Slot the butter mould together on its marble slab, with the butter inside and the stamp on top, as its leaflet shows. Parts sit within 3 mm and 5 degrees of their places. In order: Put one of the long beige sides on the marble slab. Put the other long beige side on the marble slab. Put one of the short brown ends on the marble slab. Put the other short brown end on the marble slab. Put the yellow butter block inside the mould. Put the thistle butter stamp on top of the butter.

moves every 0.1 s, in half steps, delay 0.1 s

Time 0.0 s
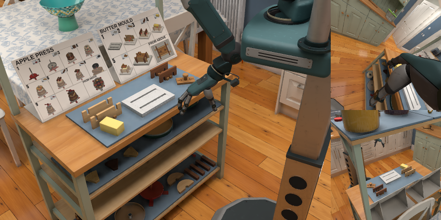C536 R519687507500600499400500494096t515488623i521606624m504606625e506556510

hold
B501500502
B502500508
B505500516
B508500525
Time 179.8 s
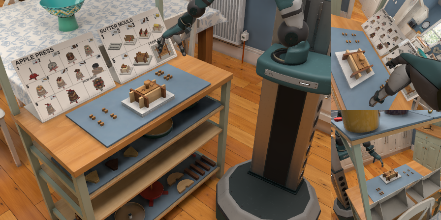C536 R500682616501600499409501541096t515488623i521604625m504606625e584567583

R535498515499506498500
R525498512501504497500
R516498509
R508500504
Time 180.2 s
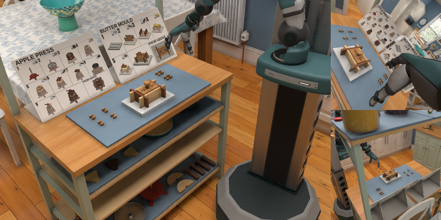C536 R508682618501600499411502545096t515488623i521604625m504606625e589565582

hold
hold
hold
hold
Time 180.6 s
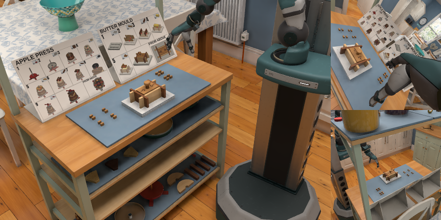C536 R509682619502600500411502545096t515488623i521604625m504606625e589565582

hold
hold
hold
hold
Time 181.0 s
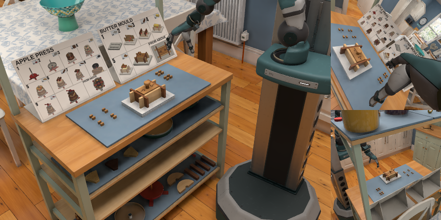C536 R509682619502600500411502545096t515488623i521604625m504606625e589565582

hold
hold
hold
hold
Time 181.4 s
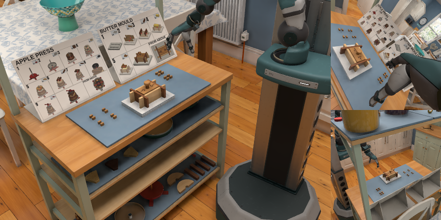C536 R509682619502600500411502545096t515488623i521604625m504606625e589565582

done
